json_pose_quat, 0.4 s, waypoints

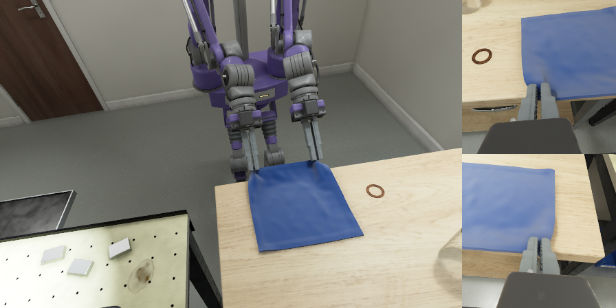R 617 -71 193, 78 1 -63, 1 -100 0, 4. L 616 90 194, 78 1 -63, 1 -100 0, 5. Camera 1061 -115 682, -71 -1 -70, 10 99 -12
{"right": {"position": [0.617, -0.071, 0.193], "rotation": [0.004, -0.903, -0.004, -0.430], "gripper": 0.004}, "left": {"position": [0.616, 0.090, 0.194], "rotation": [0.001, -0.903, -0.004, -0.429], "gripper": 0.005}}

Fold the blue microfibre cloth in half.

{"right": {"position": [0.599, -0.072, 0.240], "rotation": [0.000, -0.943, -0.002, -0.333], "gripper": 0.000}, "left": {"position": [0.597, 0.090, 0.240], "rotation": [0.003, -0.942, -0.003, -0.335], "gripper": 0.000}}
